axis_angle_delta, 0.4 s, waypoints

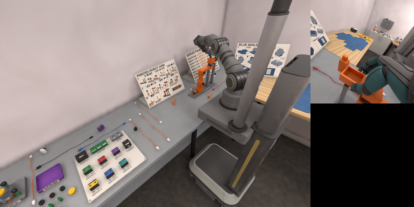R 431 -337 257, -1 -42 -91, -100 -1 2, 28, tips 13 15 105, 21 55 105, 5 55 106. Base. Camera -235 761 785, 66 -43 -62, -61 -78 -11

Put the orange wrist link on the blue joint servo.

position: 0.0 0.0 -1.1; rotation: -0.04 -0.03 1.00 0.5; gripper: 1.3; thumb: 0.3 3.1 -1.0; index: -0.3 -1.5 -0.5; middle: 0.0 -1.5 -0.6
base: 0.0 0.0 0.0
